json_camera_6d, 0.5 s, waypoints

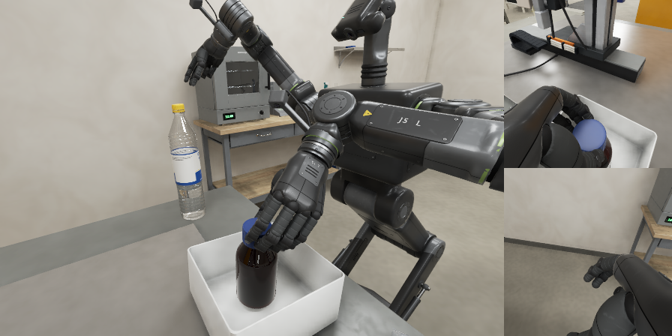R -186 -269 742, -48 86 16, -38 -37 85, 71, tips 15 4 124, 24 89 125, 6 89 125, -10 40 66, -21 39 59. L 9 92 381, -54 76 37, 16 -34 93, 38, tips 15 -23 124, 21 -76 126, 4 -76 125, -13 -69 122, -27 -71 109. Camera 384, -5 -94 -35
{"right": {"position": [-0.186, -0.269, 0.742], "rotation": [-0.792, -0.349, -0.501, -0.377, -0.366, 0.851], "gripper": 0.071, "thumb": [0.015, 0.004, 0.124], "index": [0.024, 0.089, 0.125], "middle": [0.006, 0.089, 0.125], "ring": [-0.010, 0.040, 0.066], "little": [-0.021, 0.039, 0.059]}, "left": {"position": [0.009, 0.092, 0.381], "rotation": [-0.828, -0.556, -0.066, 0.158, -0.344, 0.926], "gripper": 0.038, "thumb": [0.015, -0.023, 0.124], "index": [0.021, -0.076, 0.126], "middle": [0.004, -0.076, 0.125], "ring": [-0.013, -0.069, 0.122], "little": [-0.027, -0.071, 0.109]}}

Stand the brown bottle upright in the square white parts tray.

{"right": {"position": [-0.186, -0.269, 0.742], "rotation": [-0.792, -0.349, -0.501, -0.377, -0.365, 0.851], "gripper": 0.070, "thumb": [0.014, 0.004, 0.124], "index": [0.024, 0.090, 0.125], "middle": [0.006, 0.090, 0.125], "ring": [-0.010, 0.040, 0.066], "little": [-0.022, 0.039, 0.060]}, "left": {"position": [0.010, 0.104, 0.385], "rotation": [-0.828, -0.557, -0.066, 0.157, -0.344, 0.926], "gripper": 0.023, "thumb": [0.020, -0.061, 0.108], "index": [0.020, -0.050, 0.118], "middle": [0.005, -0.061, 0.121], "ring": [-0.013, -0.069, 0.121], "little": [-0.027, -0.070, 0.109]}}
